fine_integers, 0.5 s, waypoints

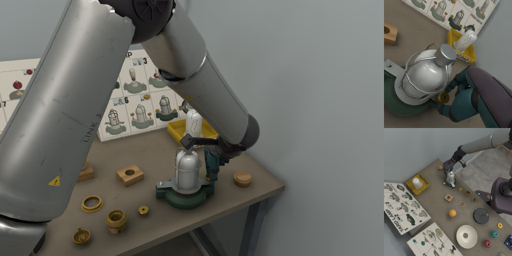R 570 -57 65, 1 0 -100, 78 63 1, 15, tips 17 26 125, 15 67 126, 6 45 70, -10 42 61, -22 41 56. Camera 6 -278 558, 77 39 -50, 48 -87 6
56982,-5653,6548,13471,28301,62,1530,1657,2557,12494,1481,6711,12575,637,4464,6953,-980,4206,6130,-2186,4072,5577

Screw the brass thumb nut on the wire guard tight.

56999,-5619,6543,13472,28302,55,399,-62,3432,12417,3049,5909,12496,632,4457,6867,-980,4205,6133,-2170,4072,5588
